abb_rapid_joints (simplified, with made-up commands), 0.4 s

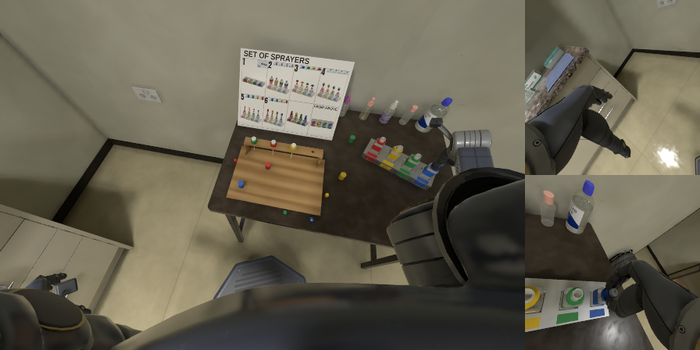R joints -86 -50 107 63 19 -58 51, 340 -703 101, 0 0 -100, 22 -97 0, 15, tips 10 33 123, 24 61 125, 7 64 125, -10 43 56, -22 42 51. L joints 49 -22 32 130 32 -79 -32, 180 429 165, 0 0 -100, -77 -64 0, 96, tips 15 12 123, 21 -106 124, 4 -106 125, -13 -107 122, -28 -104 102. Torso joints 651. Base. Camera 95 -16 743, 46 -10 -88, -21 -98 0
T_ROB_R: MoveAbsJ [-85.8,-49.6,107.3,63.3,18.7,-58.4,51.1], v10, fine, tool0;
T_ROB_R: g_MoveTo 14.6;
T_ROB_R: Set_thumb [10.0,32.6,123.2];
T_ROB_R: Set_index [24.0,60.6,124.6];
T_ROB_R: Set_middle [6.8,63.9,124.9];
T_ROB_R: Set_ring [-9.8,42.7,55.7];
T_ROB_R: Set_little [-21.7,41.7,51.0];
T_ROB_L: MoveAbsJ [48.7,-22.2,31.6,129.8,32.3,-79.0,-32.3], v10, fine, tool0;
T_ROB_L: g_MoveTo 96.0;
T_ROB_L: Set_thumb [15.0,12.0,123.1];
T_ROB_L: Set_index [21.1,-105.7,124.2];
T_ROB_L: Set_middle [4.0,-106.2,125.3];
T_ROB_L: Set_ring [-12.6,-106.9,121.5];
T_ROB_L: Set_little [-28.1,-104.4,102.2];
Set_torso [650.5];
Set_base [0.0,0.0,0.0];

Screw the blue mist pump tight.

T_ROB_R: MoveAbsJ [-85.1,-49.7,106.8,63.5,20.0,-57.2,48.5], v10, fine, tool0;
T_ROB_R: g_MoveTo 0.2;
T_ROB_R: Set_thumb [20.4,50.1,118.1];
T_ROB_R: Set_index [22.3,53.2,121.8];
T_ROB_R: Set_middle [5.5,53.8,120.8];
T_ROB_R: Set_ring [-9.9,42.9,55.3];
T_ROB_R: Set_little [-21.4,41.7,51.0];
Set_base [0.1,-0.1,0.0];
